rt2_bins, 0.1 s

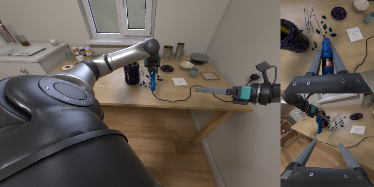R 475 111 204, -2 88 -47, 91 -18 -38, 80. L 482 406 154, 49 29 -82, 62 -77 9, 32. Camera 64 61 483, 47 53 -70, 75 -66 0

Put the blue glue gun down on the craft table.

0 128 128 128 128 128 128 0 125 136 124 131 130 142 255
